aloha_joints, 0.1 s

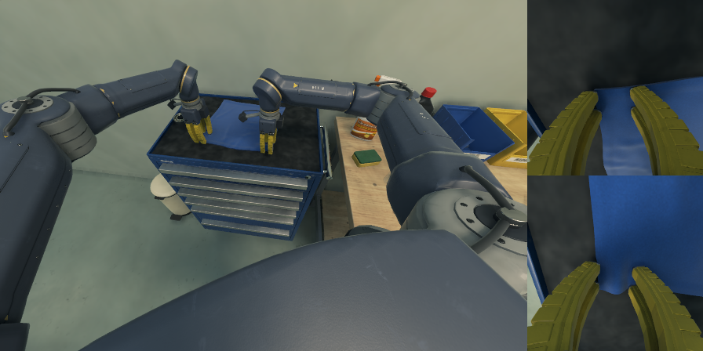R joints 74 46 -78 110 -139 115 -31, 550 -250 969, 0 0 -100, 81 -58 0, 41. L joints 89 3 -101 57 -114 96 -101, 711 -23 969, 0 0 -100, 82 -58 0, 41. Camera 87 -29 1475, 54 -23 -81, -40 -92 0
[1.555, 0.057, -1.757, 1.002, -1.995, 1.684, -1.755, 0.37, 1.286, 0.809, -1.354, 1.912, -2.422, 2.011, -0.543, 0.37]

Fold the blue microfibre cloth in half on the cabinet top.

[1.551, 0.056, -1.758, 0.999, -1.995, 1.682, -1.757, 0.36, 1.283, 0.809, -1.355, 1.910, -2.421, 2.010, -0.544, 0.36]
